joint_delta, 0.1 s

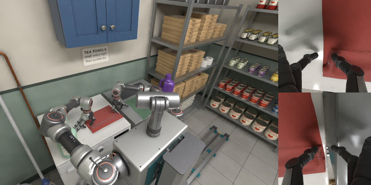R joints 78 35 -79 78 -103 95 -45, 613 -217 21, 0 -6 -100, -6 -100 6, 33, tips 0 -27 145, 23 100 132, 0 24 147, -23 103 129. L joints 100 14 -117 69 -75 74 -43, 617 81 22, 1 7 -100, -6 -100 -7, 32, tips 0 26 145, 23 -101 131, 0 -24 146, -23 -103 129. Torso joints 640. Base. Camera -199 397 932, 56 -61 -56, -69 -71 8

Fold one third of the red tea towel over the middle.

R508507503493505506485499t500501500i500504496m500501500r500501500 L505504503494504510489501t500501500i500498499m500500500r500500500 B500500500
